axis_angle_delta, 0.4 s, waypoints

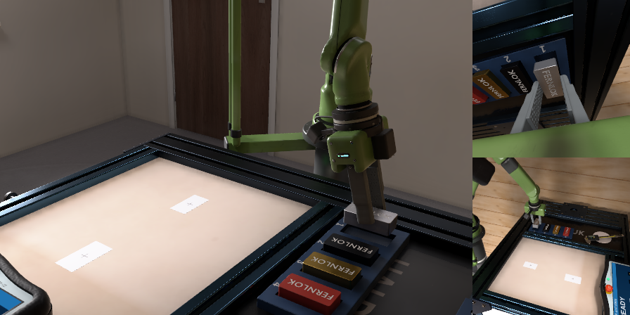R 375 -80 42, 18 19 -97, -73 68 0, 33. Camera 1041 -376 431, -91 13 -39, 14 99 0

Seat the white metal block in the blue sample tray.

position: -0.2 -0.1 -0.4; rotation: 0.12 0.99 -0.02 0.5; gripper: 0.0
